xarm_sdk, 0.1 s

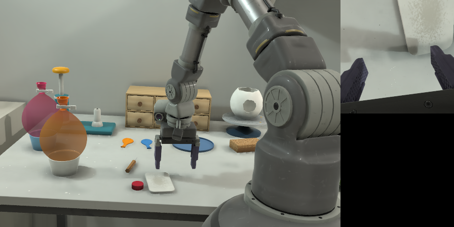R 435 199 41, 9 2 -100, -14 99 0, 94. Camera -574 225 472, 96 0 -27, 1 -100 5
arm.set_servo_cartesian([435.5, 199.0, 40.9, 179.8, 5.5, -171.7])
arm.set_gripper_position(850)

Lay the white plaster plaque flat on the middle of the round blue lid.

arm.set_servo_cartesian([412.1, 229.6, 40.5, 179.7, 7.7, -169.2])
